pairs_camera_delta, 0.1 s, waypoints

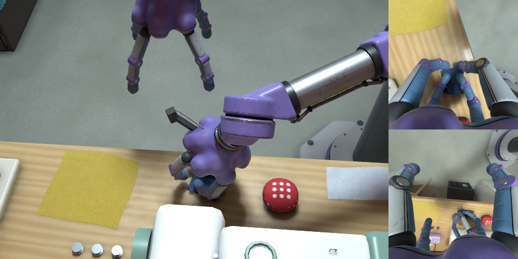R -49 -154 992, 3 59 80, 72 55 -43, 195, tips 0 -110 179, 109 0 179, 0 109 179, -109 0 179. L 3 91 989, -33 42 85, -29 -90 33, 30, tips 0 25 179, 24 0 179, 0 -25 179, -24 0 179. Camera 1639, -3 -59 -80

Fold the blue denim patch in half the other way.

L: position x=+0 y=+1 z=+2 grip=-1 thumb thumb_x=+0 thumb_y=+0 thumb_z=+1 index index_x=+0 index_y=+0 index_z=+0 middle middle_x=+0 middle_y=+0 middle_z=+0 ring ring_x=+0 ring_y=+0 ring_z=+0
